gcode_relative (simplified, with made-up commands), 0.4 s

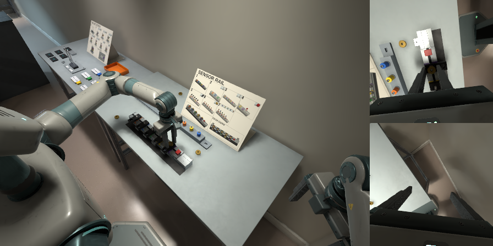R 525 -499 245, 0 0 -100, -65 -76 0, 128. L 526 87 79, 0 0 -100, -100 6 0, 35. Base. Camera 174 -387 814, 48 51 -71, 71 -70 -1

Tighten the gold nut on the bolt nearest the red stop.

T2 G91 G1 X-0.6 Y0.4 Z0.4 A0.1 B-0.1 C47.3 S35.2
